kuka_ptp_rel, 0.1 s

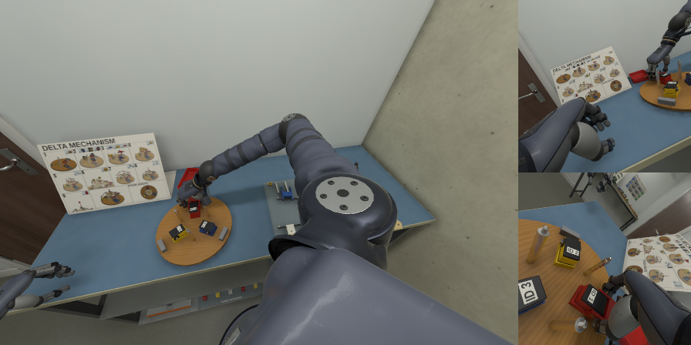R joints 73 56 -105 95 62 -25 6, 558 -252 48, 13 -11 -99, 70 71 2, 39, tips 13 17 124, 23 71 125, 6 71 124, -10 41 59, -21 38 54. L joints 36 31 -31 74 90 -56 -38, 610 144 103, 0 -47 -88, -68 65 -34, 20, tips 15 -30 124, 21 -64 126, 4 -64 125, -12 -65 122, -27 -67 110. Torso joints 798. Base. Head -55 46. Camera 91 -65 661, 40 -58 -71, -82 -57 0

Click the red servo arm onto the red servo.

R: PTP_REL {A1 0.33, A2 0.30, A3 0.10, A4 0.50, A5 0.12, A6 -0.39, A7 -0.01}
R: GRIP(24.6)
L: PTP_REL {A1 -0.05, A2 0.06, A3 0.01, A4 0.14, A5 -0.01, A6 0.02, A7 0.07}
L: GRIP(19.4)
